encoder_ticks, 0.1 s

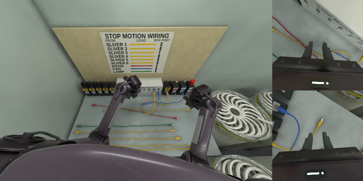R joints 11 -1 17 102 -49 -105 75, 506 -308 99, 18 -18 -97, -71 -70 0, 28. L joints 13 -3 -13 100 -38 -109 89, 504 118 107, 19 16 -97, 65 -76 0, 28. Torso joints 826. Base. Head 10 52. Camera 129 13 680, 60 11 -79, 17 -98 0
2178,2040,2238,3213,1495,855,2902,28,2199,2015,1897,3191,1619,806,3064,28,826,0,0,2048,2162,2639

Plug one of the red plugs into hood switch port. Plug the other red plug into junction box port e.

2163,2040,2213,3225,1488,839,2988,28,2165,2039,1933,3232,1640,800,3085,28,826,0,0,2048,2162,2639
